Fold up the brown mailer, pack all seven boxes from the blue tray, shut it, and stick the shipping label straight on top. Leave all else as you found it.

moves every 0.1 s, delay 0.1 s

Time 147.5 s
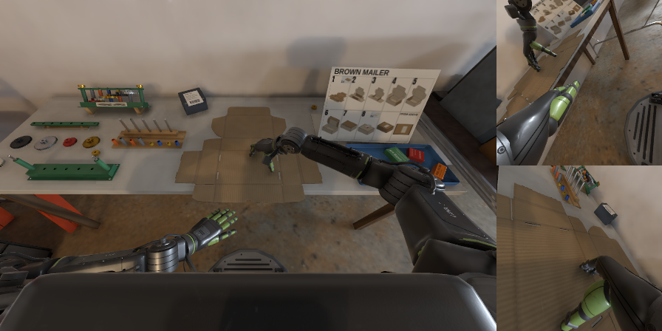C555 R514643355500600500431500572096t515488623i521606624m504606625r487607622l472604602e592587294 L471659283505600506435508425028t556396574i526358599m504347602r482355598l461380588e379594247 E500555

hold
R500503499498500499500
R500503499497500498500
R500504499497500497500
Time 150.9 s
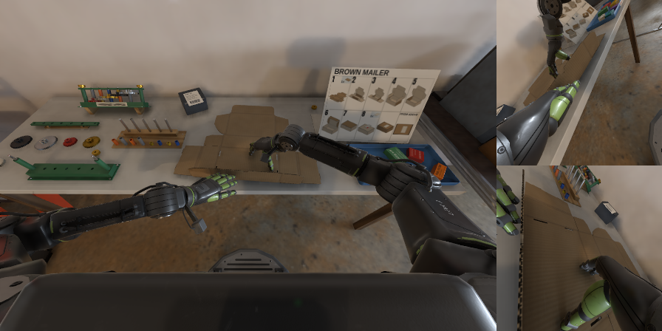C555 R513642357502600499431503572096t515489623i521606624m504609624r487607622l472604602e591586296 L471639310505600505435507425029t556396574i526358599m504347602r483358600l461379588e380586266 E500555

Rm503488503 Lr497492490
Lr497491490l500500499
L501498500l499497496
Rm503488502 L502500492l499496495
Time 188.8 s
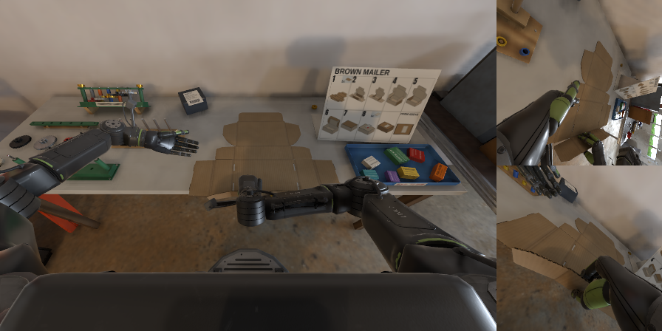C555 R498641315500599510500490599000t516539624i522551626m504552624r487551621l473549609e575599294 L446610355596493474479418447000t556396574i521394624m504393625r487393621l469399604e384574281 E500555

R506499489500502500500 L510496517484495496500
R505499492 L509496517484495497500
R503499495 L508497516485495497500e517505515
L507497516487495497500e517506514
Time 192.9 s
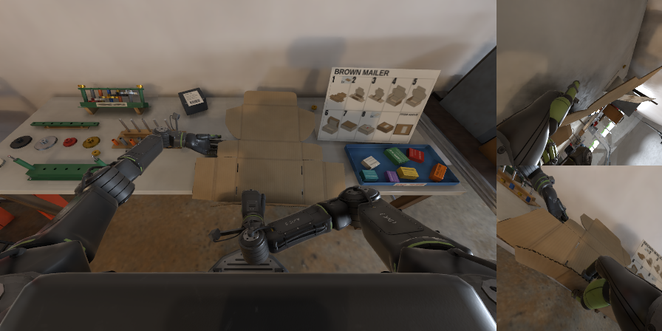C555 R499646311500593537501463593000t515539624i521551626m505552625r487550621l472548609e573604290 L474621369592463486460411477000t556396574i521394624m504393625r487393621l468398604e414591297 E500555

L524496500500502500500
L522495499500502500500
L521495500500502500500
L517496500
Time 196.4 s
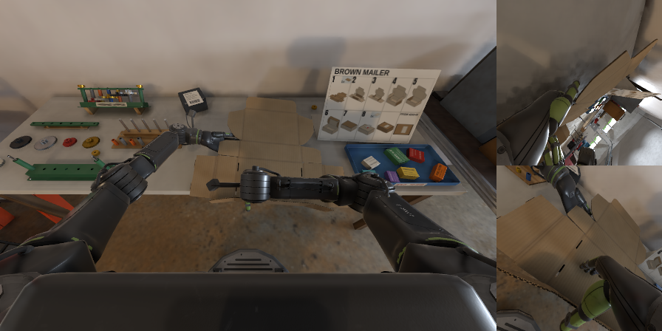C555 R500635315500599489504511599096t515487623i521606624m504606625r487607622l472602604e575597295 L488619369591462482459411479000t556396574i520392623m504393625r487393621l468398603e421591299 E500555

Li501502501
Lm500503501
Lm500502499
Lm500501498
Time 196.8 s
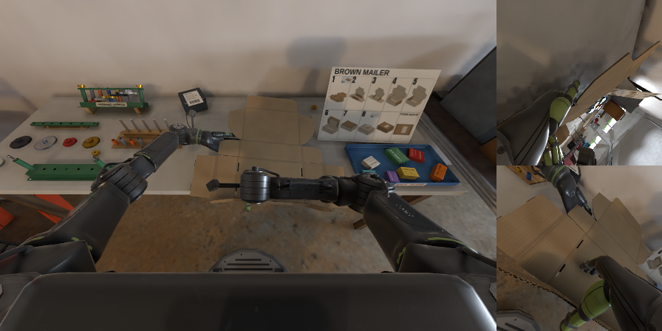C555 R500635315500599489503511599096t515487623i521606624m504606625r487607622l472602604e575597295 L488619369591462482459411479000t556396574i521395624m504395626r487393621l468398603e421591299 E500555

R501500501500501500500 L501499501499500500500m500499498
R501503503499502500500 L502499504496501501500m500498498
R500506504498501500500 L502498504498502501500m500497499
R500507503497500500500t499501500 L502497500504502501500m500499501
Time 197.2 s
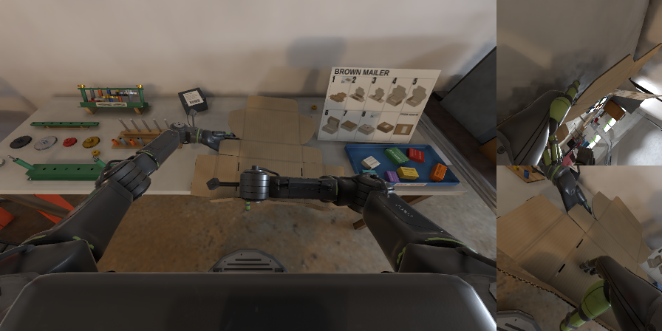C555 R500637316500599488505512599096t515487623i521606624m504606625r487607622l472602604e575597295 L488619370591462482459411482000t556396574i521394624m504393624r487393621l468398604e425590302 E500555

R500507502 L501497497509503500500m500501502
R500507502498500500500 L500497496511504501500i501501500
R501508502497500500500m500502500 L501498496512505501500m500502501
R501510501496500500500 L501499496512506501500i500503501m500504501
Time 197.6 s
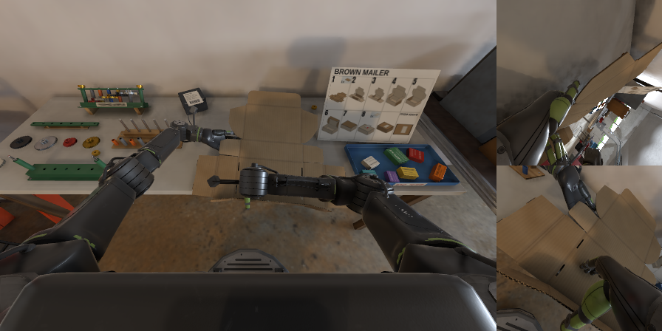C555 R499638318500599486505514599096t514487622i521606624m504603625r487607622l472602604e575598295 L488618369590467471459414470000t556396574i522393623m504392625r487393621l468397603e426589303 E500555

R501512501496500500500t501501501m500504501 L501501496513507501500i499506502m500505501
R501512500495500500500t501502501m500506501 L501501495513508501500i499506502m499507501
R501513499494500500500m501507501 L501501494513507500500i498506502m499508501
R502515499t501503501i500502499m501509501 L501501492513506500500m499509500
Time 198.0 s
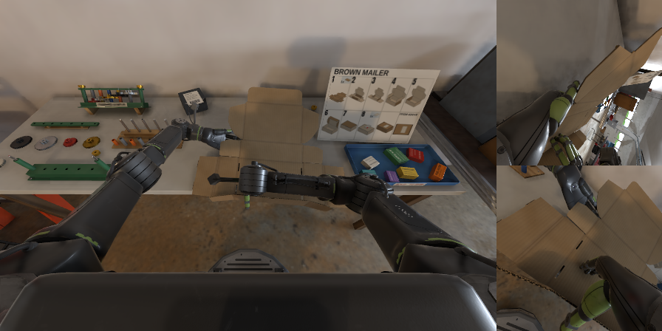C555 R499639319499599485505515599096t515486622i521604625m503601624r487607622l472602604e574598296 L488620368587474459457419460000t556396574i522393624m504393625r487393621l468397603e430587305 E500555

R502516498494500500500t501503501m501510501 L501502491513506501500i497506502m498508500
R501515497i500502499m502511501 L501502491512505502500
R501514497i500503499m502513501 L501501491510504501500i500506502m499507501
R501514496494499500500i500503499m502514501e503501499 L501501492508504500500i503504501m500506502e491501497
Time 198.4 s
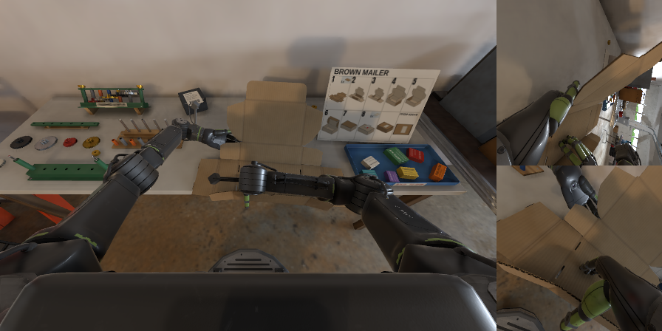C555 R499640320499599484506516599096t516489623i521603625m503601625r487607622l472602604e574598295 L488622364584486448455428447000t556396574i519397625m503395625r487393621l468397603e427588304 E500555

R502514496t500501500m502515500 L500500494506503500500i505501501m501504502
Rt499500500m502515500 L501496496505502501500i506497499m503503502
Rt499499500m502516499 L501497496504502501500i505492497m505502502
R501513497 Li502492497m505502501
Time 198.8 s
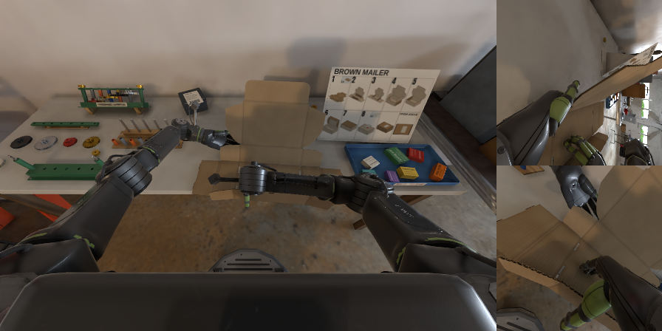C555 R499640320499599484506516599096t515489623i521605625m503602626r487607622l472602603e575597296 L488622362583491444454432443000t556396574i524397625m504394626r487392621l468397603e424588303 E500555

Rt500499500m503517498 Li498494498m503503500r500502501
Rm503518498 Li496496498m500503499r500503501
Rm503518497 Li497501500m497502499r500504501
Rm503519497 L502498499502502500500m494502499r500506501
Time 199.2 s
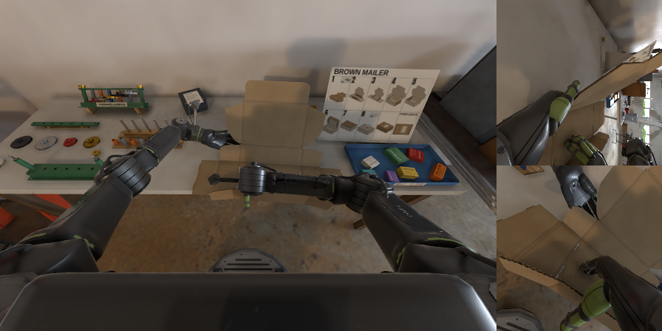C555 R499640320499599485506515599096t515487623i521604625m503603626r487607622l472602603e574597296 L488622362582492444454432443000t556396574i521391623m506392625r487392621l468396603e424588303 E500555

Rm503520497 L502498498506505500500i499504502m493504499r500507502
L502497495510506500500m494506500r501507502
Rm504520496 L501497491512506501500
Rm504520496 L501496488513505502500i501500500m506501502r501500500l503499500
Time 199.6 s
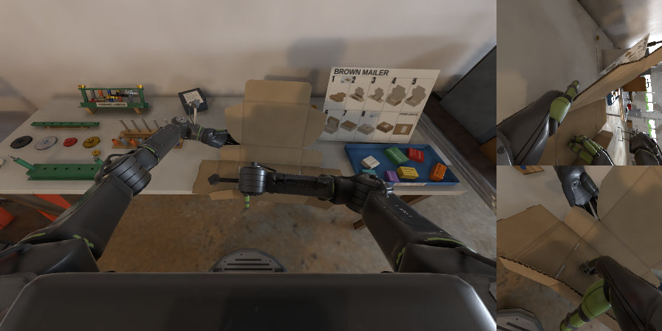C555 R499640319500599485506515599096t515487623i521604625m503604626r487607622l472602603e574597296 L488622360579500438450440437000t555395574i521394624m500393624r487393622l468397603e422588303 E500555

Rm504520496 L501496487513504502500i500501500m507503503r502500500
L501496487513504501500i500503501m507506504r501501500
L501497488513504501500i499506502m506508503r500504501
L502498488513505501500m503510502r498506502l500498499
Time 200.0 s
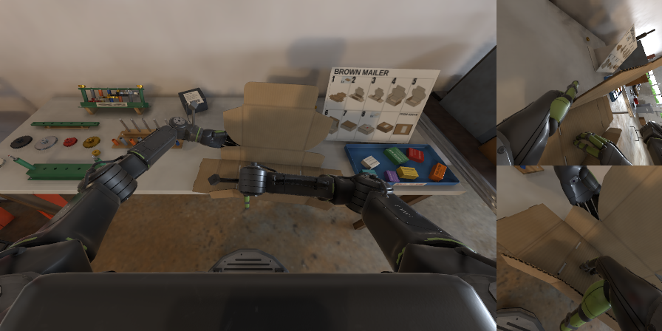C555 R499641319500599485506515599096t515487623i521604625m503608624r487607622l472603603e574598296 L487621355576514436448453428000t555396574i521396625m508393627r489392621l471397603e414590298 E500555

L501499488512505501500i499506502m499507500r497507502
L500500488512505501500m494503499
Rm504515498 L499501489512505501500i500497499m493498497
L498502490511506500500i501491497m493496496r502503501
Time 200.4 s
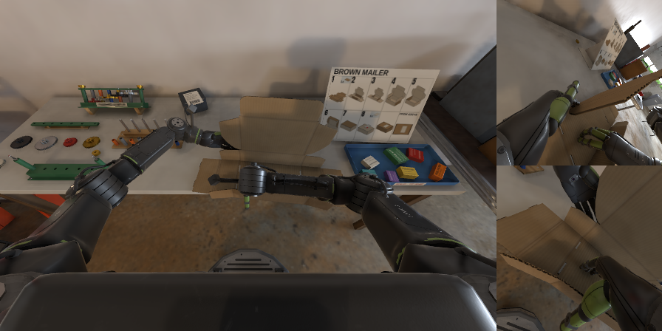C555 R499641319500599485506515599096t515487623i521604625m504608624r487607622l472603603e574598296 L487622350571528435444466424000t556396574i520399626m504395626r485394622l471395602e409591295 E500555

L497503490510506499500i502489496m493496496r504502501e493500495
Rm505514498 L496505490510507498500i502489496m497497499r506503501
L497505490510509498500i501498499m502500502r507506501
R501512499 L498505492509509499500i499504502m508505504r507508501
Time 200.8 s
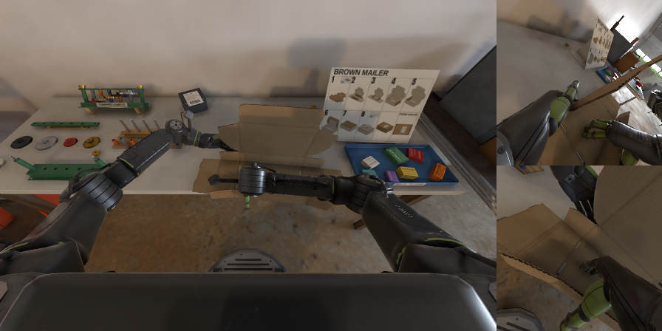C555 R499641319500599485506515599096t515487623i521604625m504608624r487607622l472603603e574598296 L485623347566536434437479425000t556396574i522388622m499390622r488390621l471395602e407591293 E500555

Rm505513499 L498504493508510499500m507506504r505509502
L498504493507510499500i499504502m503507503r501509502
R501512499m504513499 L498504494507510500500m500508502r495508502
Rm504513499 L498504496506508501500m498508500r493505501
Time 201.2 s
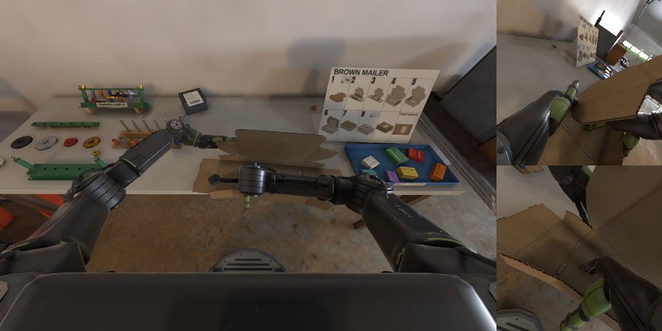C555 R499641320500599485506515599096t515487623i521604625m504607625r487607622l472603603e574598296 L484625344556545431426490433000t556396574i521394624m506395627r491396622l471396602e409592294 E500555

Lm496505499r493501501
Lm496501498r492497500l500501501
Lm496497498r494493499l500501501
Rm504512498 Lm498494498r499492498l501500500
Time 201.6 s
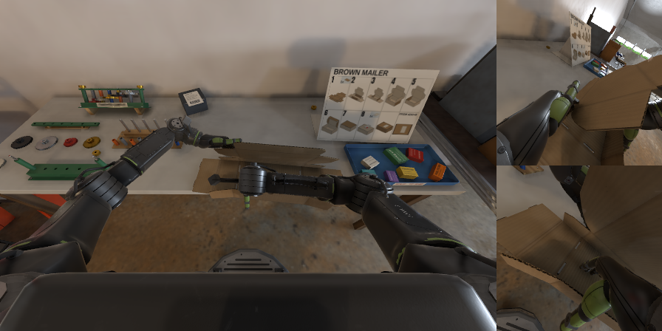C555 R499641320500599485506515599096t515487623i521604625m504608625r487607622l472603603e574598296 L483625344554547430424492436000t556396574i521396625m502396624r482393622l470396603e410592295 E500555

Lm500493499r505493497l501500500
L500502500499500500500m503496501r508499498
Rm504511499 Li500498499m505502503r505504501
Li500497499m503504502r501505502
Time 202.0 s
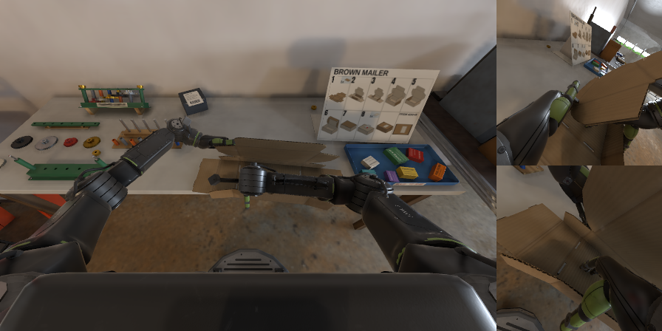C555 R499641320500599485506515599096t515487623i521604625m504607625r487607622l472603603e574598296 L483626344554547430424492435000t556396574i521395624m504389625r489389620l471396602e410592295 E500555

R501513498495499501500 L500502502501502501500m501506501
R501514497498499501500 L500503503503506501500i499496498m499509501r499503501
R501514497501499500500 L499503502504508500500i499500500m498509501r498504501
R501514497501498500500 L498504500505508499500i500501500m496510501r497504501
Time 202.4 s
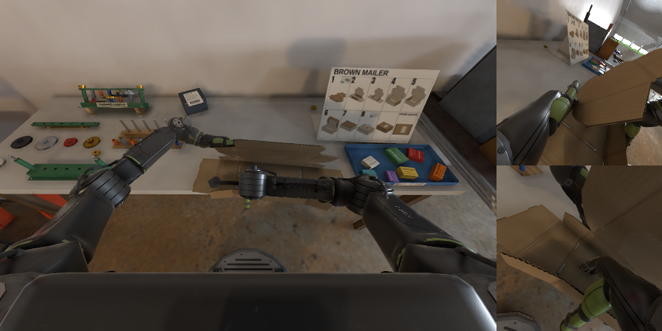C555 R499641319500600491507509599096t515487623i521604625m505607625r487607622l472603603e574598295 L483627344549550429420494440000t556396574i520394624m505393625r488393622l471397603e412591297 E500555

R500513497501498500500m503510499 L498505498507509499500m496510500r498503500
R500512497502499500500 L497505498508509500500i501500500m497508500
R501512497502499500500m502509499 L497504498508510501500i500502501m499504501r501498500
R501511497502499500500 L498504498509511503500m501500501l500501501
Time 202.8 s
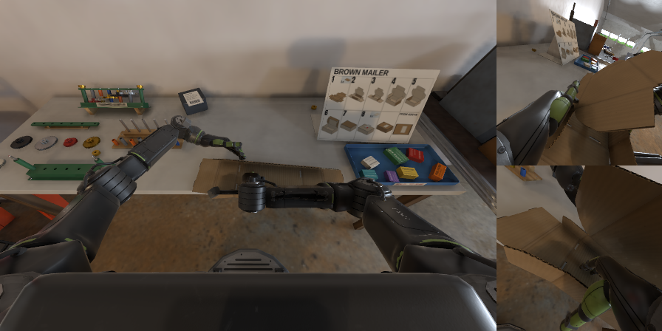C555 R499643318500600499506501600096t515487623i521604625m506613625r487607622l472603603e574600294 L482628343542557429413501450000t556396574i521394624m502398625r486396622l471396602e415591298 E500555

R501508498501499500500m501501500 L499503498509512504500i500501500m503497501
Rm500499501 L499503497509512504500i500499500m505496501r501499500l500499500
R502505499497500501500m500496501 L500502497509511504500m505494500
Ri501502499m500495502 L501503497509511504500
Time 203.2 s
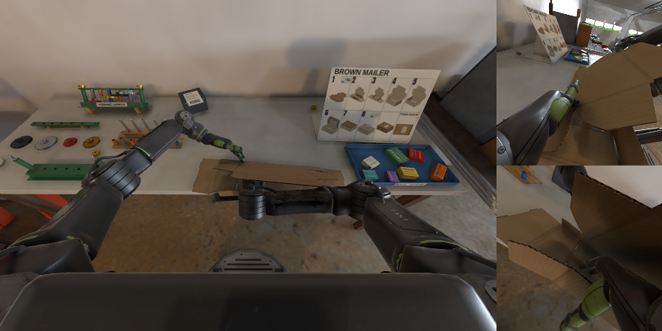C555 R499644318500600504506496600096t515487623i520605625m506615624r487607622l472603603e575601292 L480631342525570433406502467000t556396574i521394624m506391626r487393622l471397603e418588301 E500555

Rm499493502 L501503497510511504500m501500499
Rm499492502 L501504496510511505500m497505500
Rm499490503 L501505494510510505500i500503501m495508501
Ri501504498m498489503 L500507493511509504500i500506502m493512502e495496500
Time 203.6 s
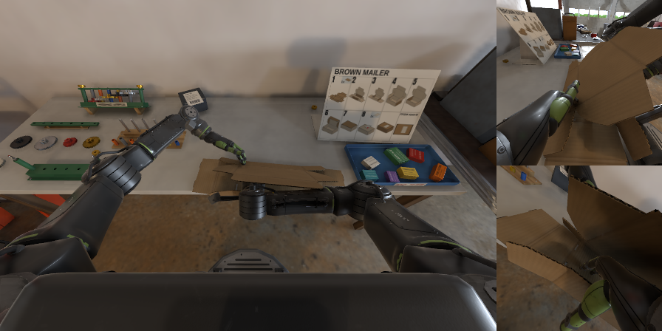C555 R499644318500600505506495600096t515487623i521603625m506614624r487607622l472603603e575601292 L480631343513581442402502481000t556396574i520393624m506389624r487393622l471396602e418586302 E500555

Rt500501500i501505498m498488503 L500509493510508504500i502506502m493514502e492497498
Rm498487503 L500510491509506506500i503506502m495514502e492500497
Ri501506498m498486503 L499510491506503506500i504506502m499512502
Ri501506498m498486503 Li504506502m503510502
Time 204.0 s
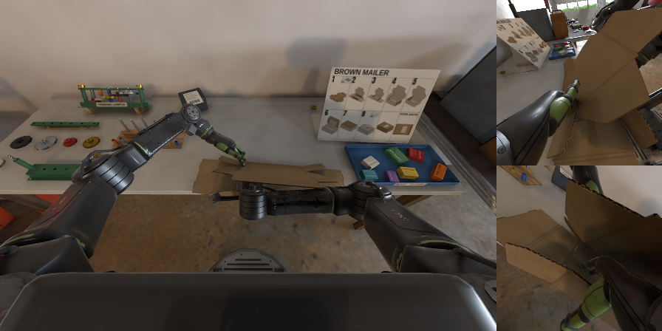C555 R499644318500600505505495600096t515488623i521605625m505611625r487607622l472603603e575601292 L480632342508589454401502487000t556396574i522393624m499396625r487393622l471396602e414585301 E500555

Ri500503499m498486502 Lm507508503
Ri499499500m498486502 Li502506502m507506503
Rm498487502 Li498506502m507503503
Ri500498501m498488503 Li494506502m507501502l500501500
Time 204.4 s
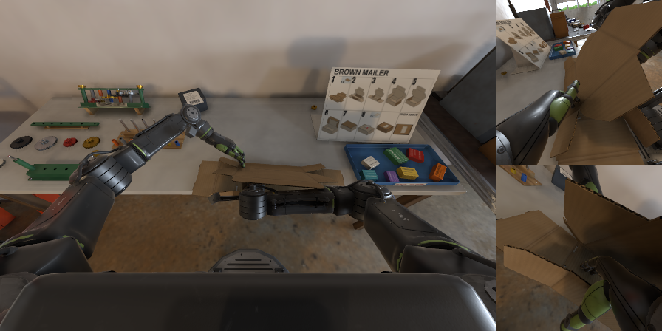C555 R499644318500600505505495600096t515488623i521606624m504606624r487607622l472603603e575601292 L480633342508589455401502487000t556396574i524395625m505396626r487393622l471396602e414585301 E500555

Li493506501m506498500
R502507497 Li493504500m502497499l500501501
Li495501500m498497498l501503502
Rm499492502 Li498505502m495497498l501502501
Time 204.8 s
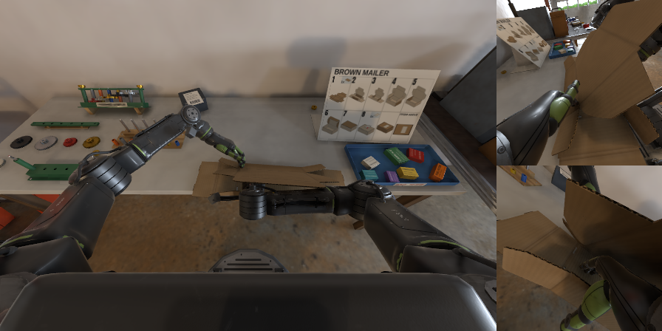C555 R499644319500600505505495600096t515488623i521605624m504604625r487607622l472603603e575601293 L479633342507589454401501487000t556396574i517398625m506394625r487393622l471397603e414585301 E500555

Rt500501500 Li502506502m494497499l500499499
Rm499493502 Li507503501m495500500l500498499
Rt501502500 Li507501501m500502501l500500501
Rt500499500m499494502 Li507501501m503502501l500501501
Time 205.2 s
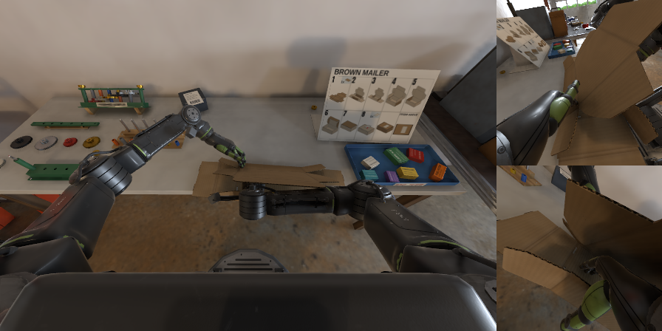C555 R499644318500600505505495600096t515489623i521605624m504604625r487607622l472603603e575601292 L479633342507589454401501487000t556396574i518397625m501392624r487393622l471397603e414585301 E500555

Li507504502m503502501l500499500
Li507501501m502501501
Rm499495502 Li507500500m503502501
Li508498499m503503501
Rm499496503 Li507494498
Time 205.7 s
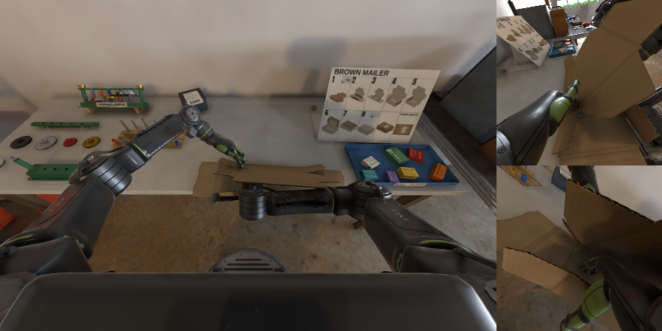C555 R499644318500600505505495600096t515488623i521605624m503604625r487607622l472603603e575601292 L479633342507589454401500486000t556396574i522397625m505393625r487393622l471398603e414585301 E500555

Li506492497m502504501
Rm500498502 Li504492497m500505501
Li499494497
Rm500499501 Li494498499m501505502
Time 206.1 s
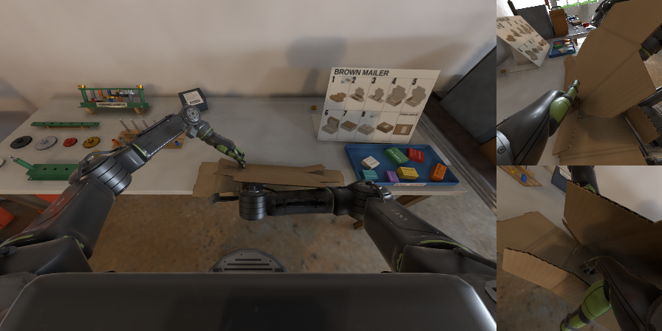C555 R499644318500600506505494600096t515488623i521605624m504604626r487607622l472603603e575601293 L480633342506589454401500487000t556396574i526390622m503394625r487393622l471398603e414585301 E500555

Li492503501m502505502
Rm500500501 Li493505502m503505502
Li499504502m504505503
Rm500500501 Li503502501m505505503
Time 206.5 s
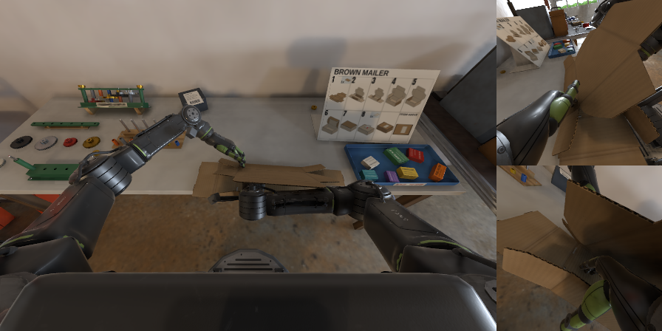C555 R499644318500600505505495600096t515488623i521605624m504604626r487607622l472603603e575601293 L480633342507589455401501487000t556396574i517394624m503394625r487393622l471397603e414585301 E500555

Rm500501501
Lm506504501
Rm500501501 Li501499500
Rm500502501 Li502499500m505503500
Li502499500m504503499
hold
Rm500503501 Lm503504500
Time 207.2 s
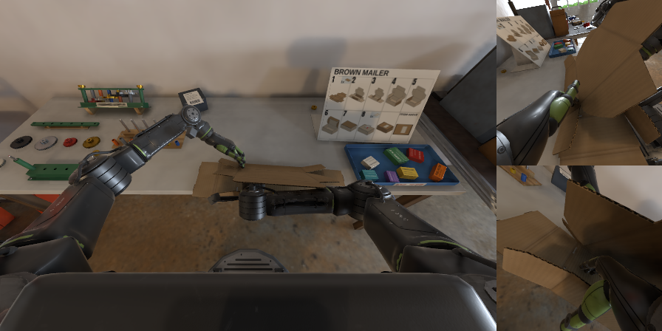C555 R499644318500600505505495600096t515488623i521605624m504605626r487607622l472603603e575601292 L479633342506589455401500486000t556396574i522393624m505393624r487393622l472397603e414585301 E500555

Li500501500m502504502
Li499502501m502505504
Rm500504501 Li499506502m501506504
Rt500500499m501504500
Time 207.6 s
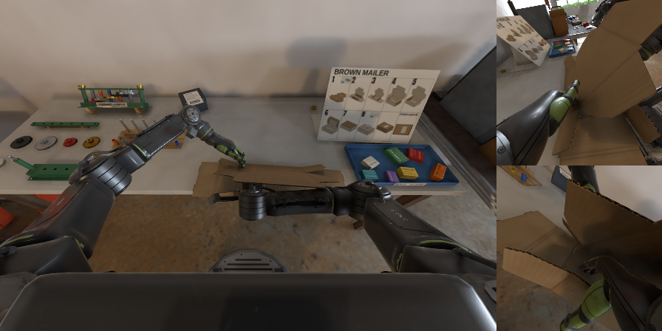C555 R499644318500600505506495600096t515488623i521605624m504605626r487607622l472603603e575601293 L480633342507589455401500487000t556396574i521394624m504394626r487393622l472397603e414585301 E500555

Rt500499500 Li500506502m501505503
Rt500499500 Li501506502m502504502
L500507494i501504501m502503501
Rt500501501 L500509493498503503500i502501500m503502499
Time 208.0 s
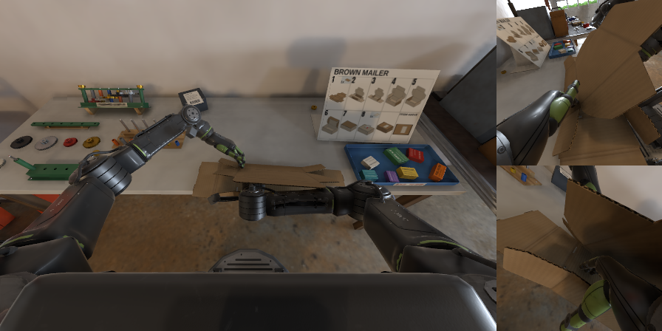C555 R499644318500600505506495600096t515487623i521605624m504606625r487607622l472603603e575601293 L480633342507589455401501487000t556396574i521398625m503395627r487393622l472397603e414585301 E500555

Rm500504501 L500510492i502497499m504500498
L500510491i503492498m504500498
L500509491i503494498m504499499
Rt500501501 L501509490i503493497m503501501
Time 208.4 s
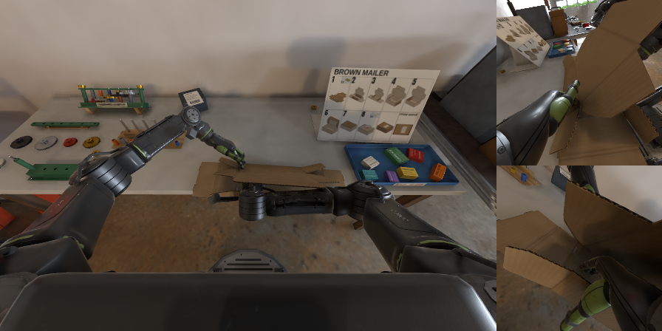C555 R499644318500600505506495600096t515487623i521605624m504606625r487607622l472603603e575601293 L479634342507589455401501487000t556396574i521394624m505392623r487393622l472397603e414585301 E500555

L502509491m502504503
L503509491i502501500m501506504
Rt500499500 Li499506502
Li497506502m501506504
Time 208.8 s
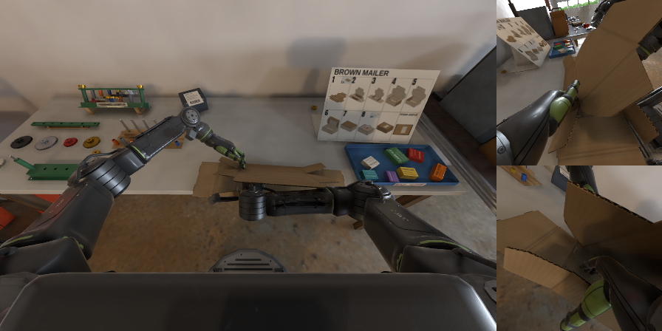C555 R499644318500600505506495600096t515488623i521605624m504606625r487607622l472603603e575601293 L480634342508589455401502486000t556396574i523392623m504393624r487393622l472397603e413586300 E500555

Rm501505500 Li496506502
Li496506502m502506504
Li497506502
Li499506502
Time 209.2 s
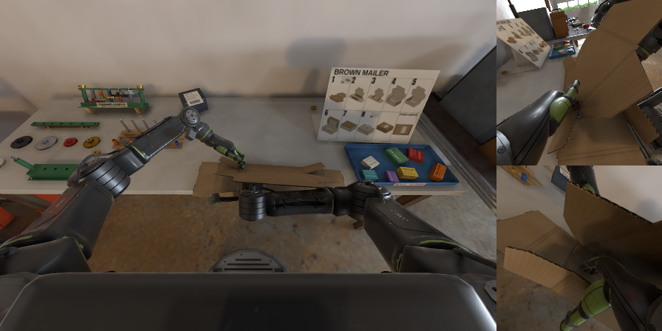C555 R499644318500600505506495600096t515488623i521605624m504606625r487607622l472603603e575601293 L480634342508589455401502486000t556396574i518397625m503394626r487393622l471396602e413586300 E500555

Li502506502m503505502
Li505505502m504505501
Li507502501m504504499
Li507498500m504503499
Rm501504501 Li507495498m503503499
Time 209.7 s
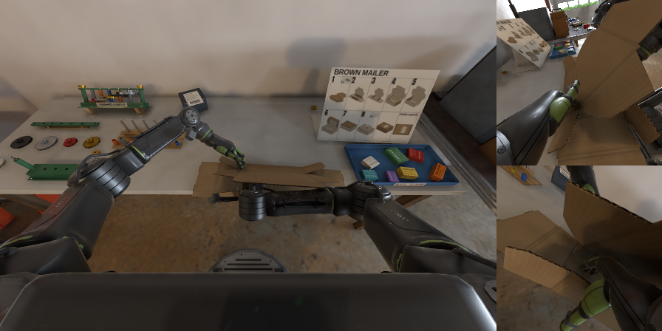C555 R499644318500600505506495600096t515488623i521605624m504606625r487607622l472603603e575601293 L480634342508589455401502486000t556396574i521398626m505394625r487393622l471396602e413586300 E500555

R502507500 Li506492497m502504500
Li505490496m500505501
Li503491497m497506503
Li501493497m496506504
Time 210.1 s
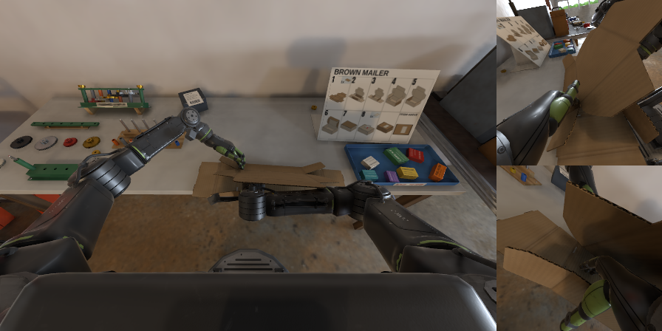C555 R499644318500600505506495600096t515488623i521605624m504606625r487607622l472603603e575601293 L479634341508589455401501486000t556396574i525391623m505393623r487393622l471396602e413586300 E500555

Rm501505500 Li496500500m497506504
Li495505502
L500509494496502503500i497506503m501506504
L500506494493499502500i499505502m503505504
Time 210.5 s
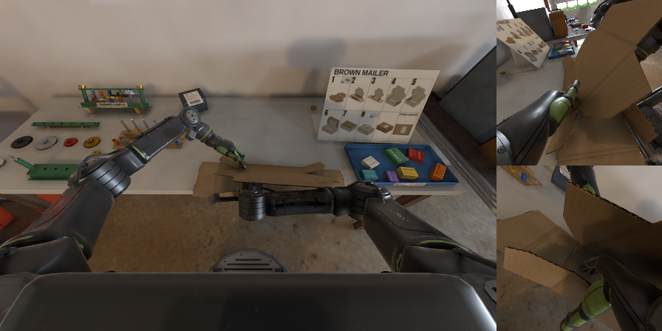C555 R499644318500600505506495600096t515488623i521605624m504607625r487607622l472603603e575601293 L480634341508589455401502487000t556396574i521391623m502394625r487393622l471396602e413586300 E500555

L500503495489496500500m505505503
L501501496486495498500m507505502
L502499497485494497500m507506500
L502498498485492497500m507503499
